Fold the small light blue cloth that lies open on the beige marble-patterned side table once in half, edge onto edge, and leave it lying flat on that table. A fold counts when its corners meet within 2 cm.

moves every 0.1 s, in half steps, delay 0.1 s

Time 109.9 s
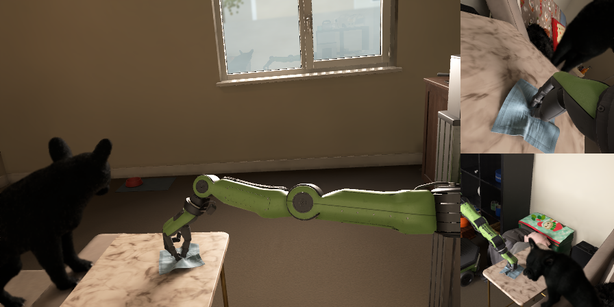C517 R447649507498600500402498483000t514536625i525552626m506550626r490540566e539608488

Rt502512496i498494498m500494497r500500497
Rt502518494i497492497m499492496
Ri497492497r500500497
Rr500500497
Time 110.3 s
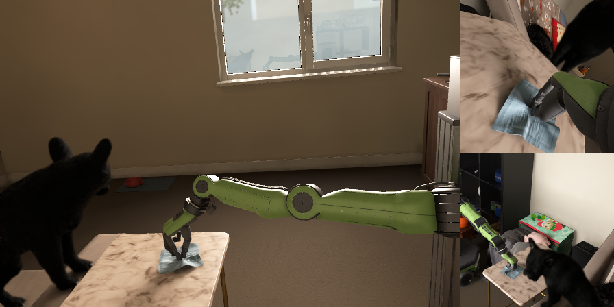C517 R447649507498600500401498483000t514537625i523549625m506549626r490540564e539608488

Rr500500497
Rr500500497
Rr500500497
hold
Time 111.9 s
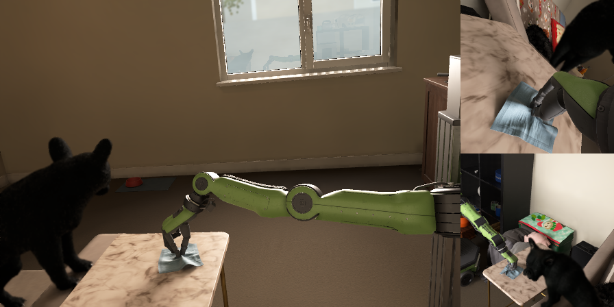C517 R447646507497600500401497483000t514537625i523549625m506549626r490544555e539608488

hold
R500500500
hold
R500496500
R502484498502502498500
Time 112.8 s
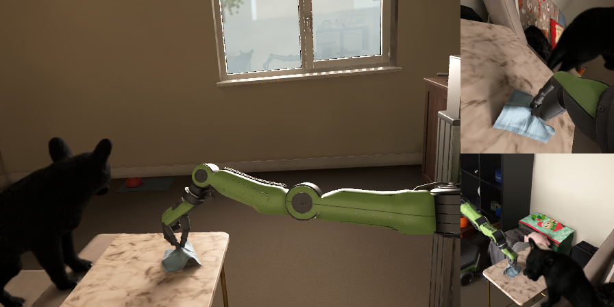C517 R448640506499600502401500484000t514537625i523549625m506549626r490544555e538606486

R526476494501508486500
R530482494502508484500
R532484493500508482500
R532488493500508482500
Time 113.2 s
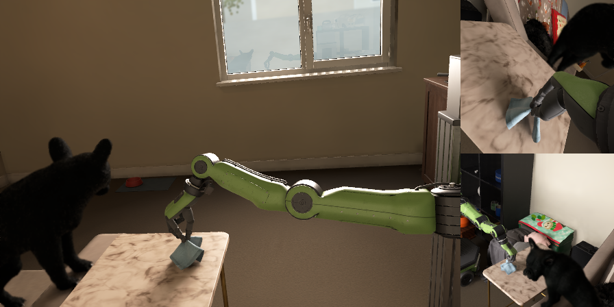C517 R454634505509600503401509489000t514537625i523549625m506549626r490544555e538605485

R534490493500508482500
R534494493499508479500
R535496491499510479500
R535500491499510479500
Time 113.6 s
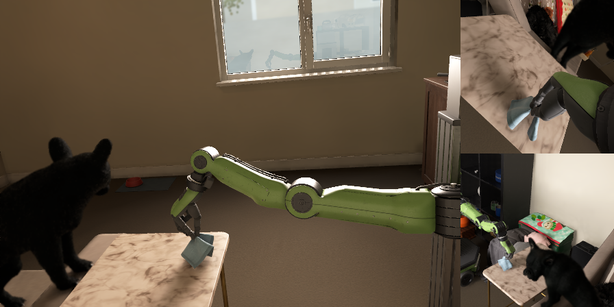C517 R461632504523597502403523495000t514537625i523549625m506549626r490544555e538603485

R536500494499510477500
R536502494499512477500
R534502493499512477500
R534504493499512477500
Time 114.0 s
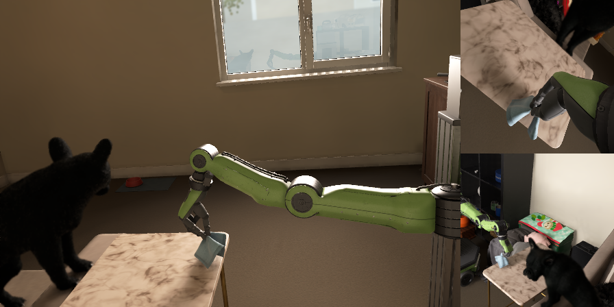C517 R469632502538593499407538502000t514537625i523549625m506549626r490544555e538602484

R532504495499512479500
R521502497499508487500
hold
hold
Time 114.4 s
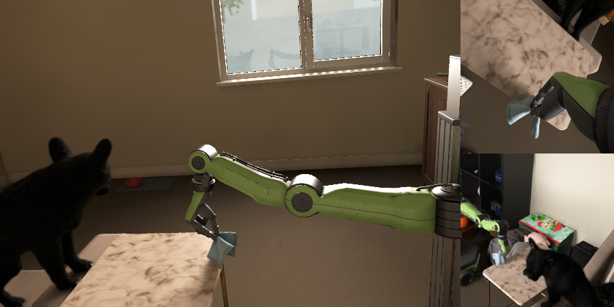C517 R475632501550587495414550509000t514538625i523549625m506549626r490544555e538602484

hold
hold
hold
hold
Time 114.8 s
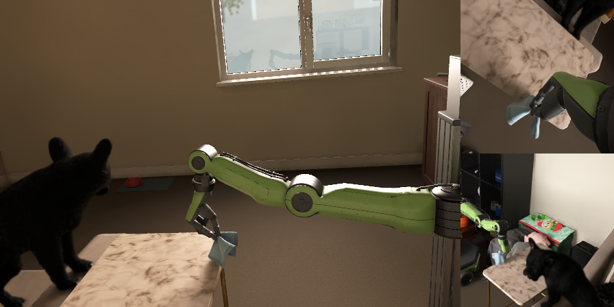C517 R476632501550586494414550509000t514538625i523549625m506549626r490544555e538602484

hold
hold
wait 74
R502492500e500492500
R502480500e500480500
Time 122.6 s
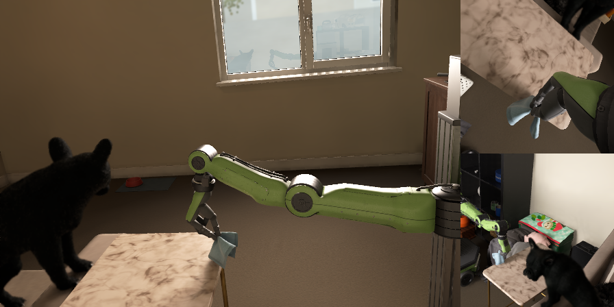C517 R476632501550586494414550509000t514538625i523549625m506549626r490544555e538602484

R502474500e500474500
R500482500e500480500
hold
hold
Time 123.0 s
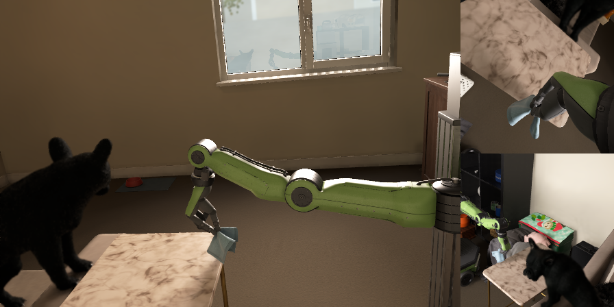C517 R476628501550587494414550509000t514538625i523549625m506549626r490544555e538598484

hold
hold
hold
hold
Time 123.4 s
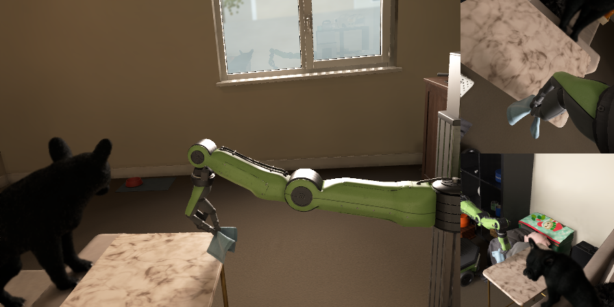C517 R476628501550586494414550509000t514538625i523549625m506549626r490544555e538598484

hold
hold
hold
R514506503500500492500
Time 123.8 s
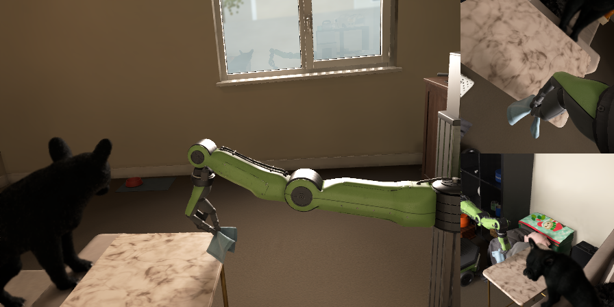C517 R476628501550586494414550509000t514538625i523549625m506549626r490544555e538598484

R525514506498502483500
R529518507498502481500
R527518506500500482500
R526518504502498482500
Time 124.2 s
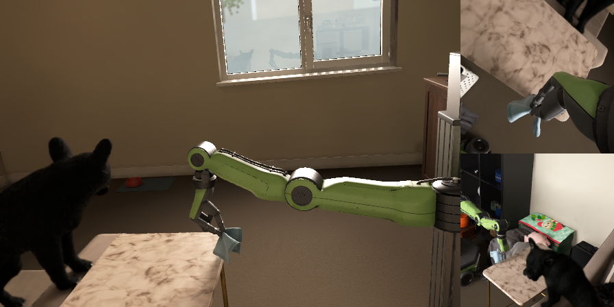C517 R480631502558582493419558509000t514538625i523549625m506549626r490544555e538597485

R524516503504494480500
R522516503506490481500e499494494
R520518502507490485500e498500491
R516522502503494488500
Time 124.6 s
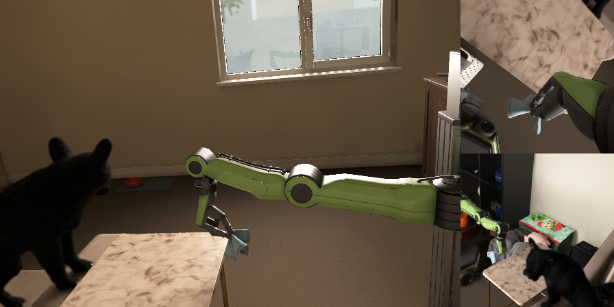C517 R485634503568573498427568508000t514538625i523549625m506549626r490544555e538595485

R510522502497500493500
R505524505492508498500
R499524506491514504500
R489518504492512508500
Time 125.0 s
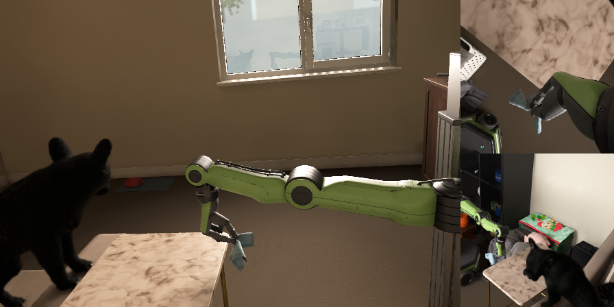C517 R488639503572569497431572507000t514538625i523549625m506549626r490544555e538596485

R479514501497506514500
R473510502500502516500
R470508504502500517500
R470506504504498517500
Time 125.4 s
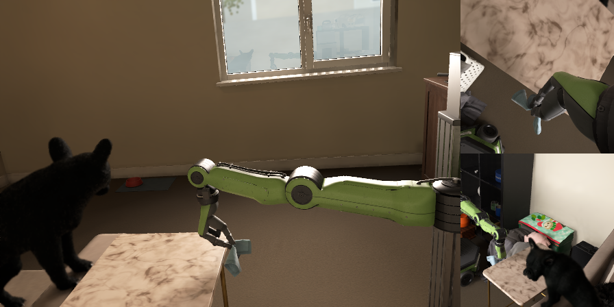C517 R484643504566575491426567509000t514538625i523549625m506549626r490544555e539597486

R470506504504498517500
R470506504502500517500
R470506504502500517500
R469504503502500517500
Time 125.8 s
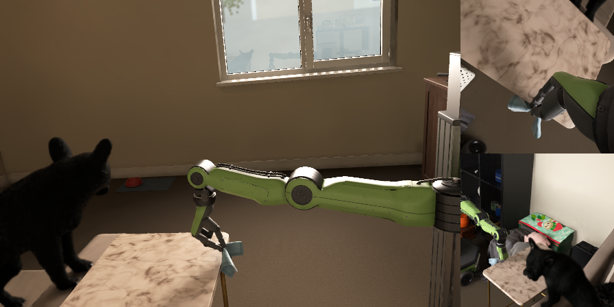C517 R477644505557582493418557510000t514538625i523549625m506549626r490544555e538597486

R469504501502500517500
R469504503502500517500
R470504504502500517500
R470504504500500516500
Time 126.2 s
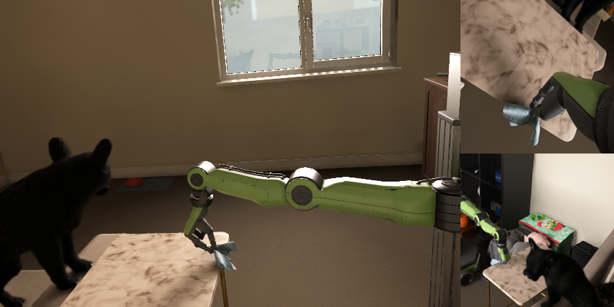C517 R470646506546588495412547511000t514538625i523549625m506549626r490544555e538598486

R470504504500500516500
R472504504500500516500
R473502502501500515500
R473502502503500515500
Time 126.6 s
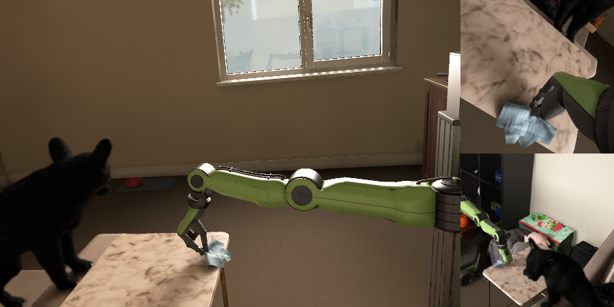C517 R464647506536593495407536511000t514538625i523549625m506549626r490544555e538598486

R475502503503500515500
R477500503501500515500
R479500503501500513500
R485500503500500508500
